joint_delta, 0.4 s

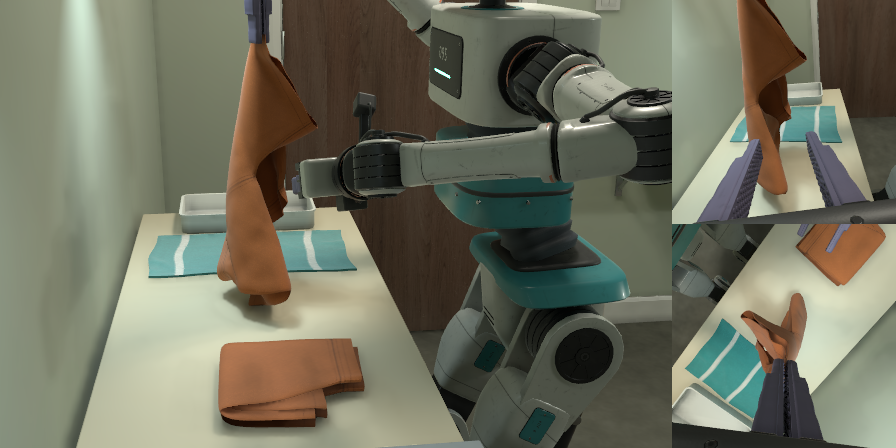R joints 131 2 -97 57 -52 108 -62, 448 -5 1215, 0 -1 -100, 87 50 0, 3. L joints 133 92 -145 119 -23 50 -87, 376 187 1021, 18 -93 -32, -98 -19 1, 51. Torso joints 344. Base. Camera 512 1385 1344, -13 -94 -30, -99 13 0

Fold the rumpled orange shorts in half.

R499500502498499502499499 L206338694515628346356492 B500500500
